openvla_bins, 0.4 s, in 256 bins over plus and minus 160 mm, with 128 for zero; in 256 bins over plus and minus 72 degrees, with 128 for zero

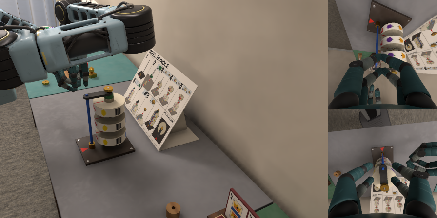R -284 -100 984, -5 84 54, -39 -51 77, 40, tips 19 -28 131, 19 28 131, -19 28 131, -19 -28 131. L -329 -86 1106, 55 83 -8, 66 -38 65, 0, tips 19 2 130, 19 -7 131, -19 -5 131, -19 5 131. Base. Camera 768, 5 -84 -53

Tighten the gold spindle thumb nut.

125 128 126 128 125 126 91 128 128 128 128 128 128 128 128 128 128 128 128 126 126 130 128 129 129 0 128 128 128 128 128 128 128 128 128 128 128 128 128 128 128
